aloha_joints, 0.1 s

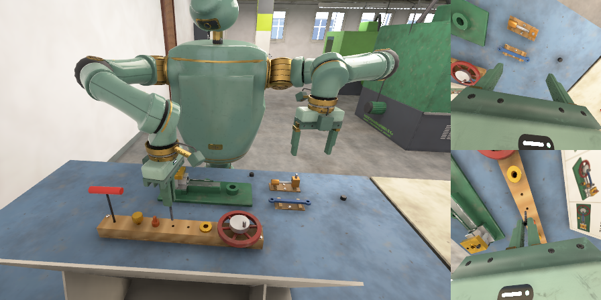R joints 103 15 -104 74 -110 96 -53, 546 -69 118, 1 0 -100, 99 -13 1, 9. L joints 122 67 -109 124 135 -107 99, 385 299 188, 0 0 -100, -17 99 0, 90. Torso joints 345. Base. Camera 953 88 473, -88 -5 -46, -7 100 2
[2.132, 1.172, -1.906, 2.168, 2.351, -1.874, 1.729, 0.82, 1.796, 0.262, -1.809, 1.300, -1.920, 1.672, -0.930, 0.08, 0.345, 0.000, 0.000, 0.000]

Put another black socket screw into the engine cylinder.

[2.135, 1.171, -1.905, 2.170, 2.354, -1.876, 1.732, 0.82, 1.858, 0.322, -1.809, 1.450, -1.896, 1.687, -1.160, 0.00, 0.344, 0.000, 0.000, 0.000]
